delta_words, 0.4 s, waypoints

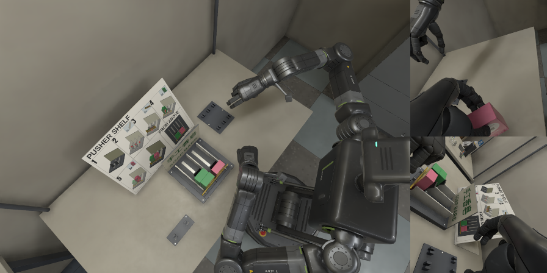R 135 803 475, -41 90 10, -78 -29 -55, 50, tips 15 14 124, 24 79 125, 6 79 125, -10 40 66, -21 39 60. L 186 868 239, 12 99 4, -8 5 -100, 24, tips 15 -26 124, 23 -65 125, 7 -65 125, -10 -41 57, -22 -41 52. Base. Camera 995, 0 93 37, 100 0 0

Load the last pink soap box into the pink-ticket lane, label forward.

R right 0 open 1t500499500i500500500m501500500r500499499l501500500 L left 16 up 12 near 29 tipaway 2 ccw 19 close 14t504466486i498518494m498516493r500498499l501501500 B500500500
